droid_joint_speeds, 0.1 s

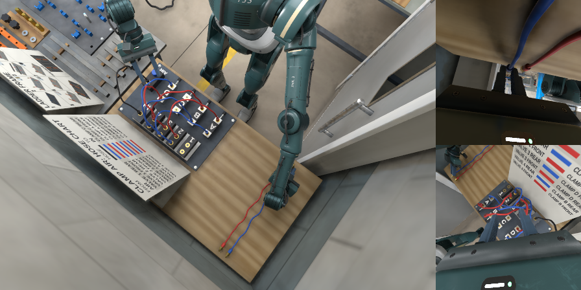R joints 97 48 -82 115 94 -63 9, 460 -69 334, 31 53 -79, 87 -50 0, 44. L joints 66 37 -117 18 106 -108 -22, 352 525 27, -79 0 -62, 0 -100 0, 12. Torso joints 488. Base. Camera 641 366 1208, -15 -12 -98, -62 79 0

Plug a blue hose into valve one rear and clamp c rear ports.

[0.00, 0.00, 0.00, 0.00, 0.00, 0.00, 0.00, 0.60, 0.33, 0.27, 0.05, 0.53, -0.08, -0.05, 0.23, 1.00, 0.000, 0.000, 0.000, 0.00]
